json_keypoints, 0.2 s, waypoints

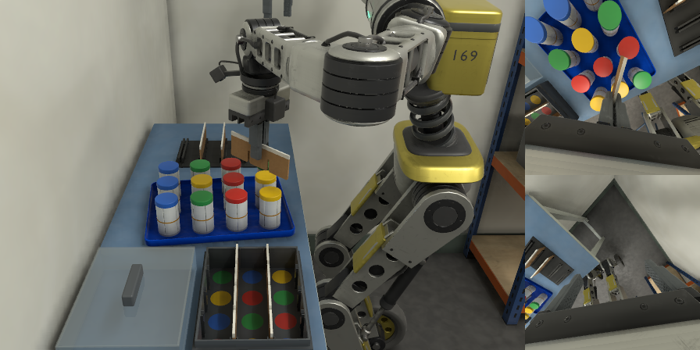R 331 -304 267, 0 0 -100, -34 -94 0, 110. L 305 249 132, 3 -3 -100, -55 -84 1, 2. Base. Camera 191 1054 533, 11 -87 -48, -99 -13 1
{"right": {"points": [331.3, -303.9, 386.9, 353.2, -243.0, 266.8, 308.6, -365.1, 267.0]}, "left": {"points": [301.2, 251.6, 251.8, 298.5, 239.4, 132.0, 310.7, 257.9, 131.8]}, "base": [0.0, 0.0, 0.000]}

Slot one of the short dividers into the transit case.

{"right": {"points": [331.2, -303.9, 387.2, 353.2, -243.1, 267.0, 308.6, -365.2, 267.3]}, "left": {"points": [293.5, 300.4, 253.4, 294.5, 289.1, 133.5, 302.5, 307.4, 133.5]}, "base": [-0.2, 0.0, 0.000]}
